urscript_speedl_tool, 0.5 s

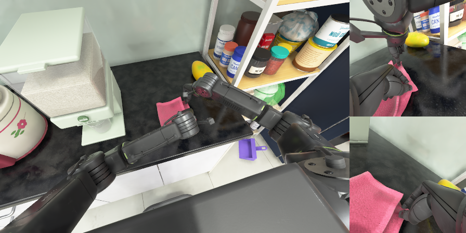R 51 549 472, -17 98 -6, -29 1 96, 2, tips 13 23 105, 15 37 103, 5 38 53, -8 35 48, -18 35 43. L 82 549 340, 33 94 7, 21 0 -98, 0, tips 14 -45 102, 13 -59 105, 5 -37 57, -8 -34 51, -18 -33 45. Camera 576, 0 83 56, 100 0 0

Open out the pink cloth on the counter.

speedl(in_tool([0.025, -0.002, -0.056, 0.00, 0.00, 0.00]), a=5) # right
rq_move(255) # right
set_thumb([0.000, 0.003, -0.003]) # right
set_index([0.000, 0.000, 0.000]) # right
set_middle([0.000, 0.000, 0.000]) # right
set_ring([-0.002, 0.003, -0.003]) # right
set_little([0.000, 0.000, 0.000]) # right
speedl(in_tool([0.008, 0.004, -0.063, 0.00, 0.00, 0.00]), a=5) # left
rq_move(255) # left
set_thumb([0.000, 0.000, 0.000]) # left
set_index([0.000, 0.000, 0.000]) # left
set_middle([0.000, -0.001, -0.004]) # left
set_ring([0.000, -0.002, -0.004]) # left
set_little([-0.001, -0.002, -0.001]) # left
